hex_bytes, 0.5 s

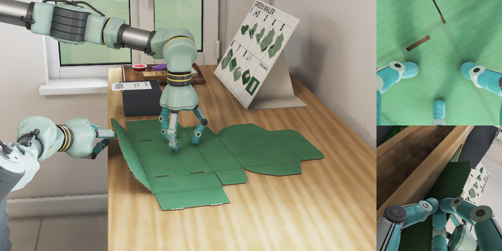R -203 535 1379, 50 31 81, 24 -95 22, 3, tips 0 -10 147, 8 5 147, -8 5 147. L -23 557 1417, 0 100 0, 97 0 23, 62, tips 0 39 146, 33 -19 147, -33 -19 146. Base. Camera 1355, 0 34 94, 100 0 0

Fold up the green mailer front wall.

6D88AA8BA8F580471FF6D8008008008008008007D380E80C800800800800800800873800800800800800800800800800800800800
